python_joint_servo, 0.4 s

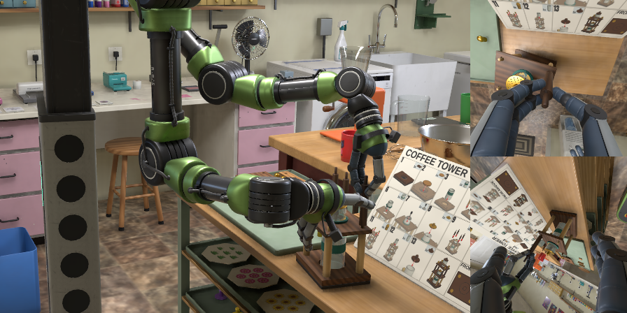R joints 71 -6 104 82 -88 133, 379 -442 226, 57 54 -62, -81 22 -55, 126, tips 0 -75 146, 12 74 147, -12 74 147. L joints -47 41 60 20 -70 144, 522 -287 237, 1 6 -100, 17 -98 -6, 5, tips 0 12 144, 12 -13 146, -12 -7 146. Torso joints 710. Base. Camera -198 -1606 725, 28 92 -27, 96 -29 2
right.servo_j([1.235, -0.104, 1.822, 1.438, -1.530, 2.318])
right.gripper.move(0.126)
right.move_thumb(0.000, -0.075, 0.146)
right.move_index(0.012, 0.074, 0.147)
right.move_middle(-0.012, 0.074, 0.147)
left.servo_j([-0.813, 0.722, 1.046, 0.346, -1.224, 2.520])
left.gripper.move(0.005)
left.move_thumb(0.000, 0.012, 0.144)
left.move_index(0.012, -0.013, 0.146)
left.move_middle(-0.012, -0.007, 0.146)
torso.move(0.710)
base.move(0.000, 0.000, 0.000)

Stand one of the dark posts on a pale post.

left.servo_j([-0.813, 0.717, 1.024, 0.350, -1.198, 2.510])
left.gripper.move(0.000)
left.move_thumb(0.000, -0.005, 0.136)
left.move_index(0.012, 0.007, 0.136)
left.move_middle(-0.012, 0.003, 0.141)
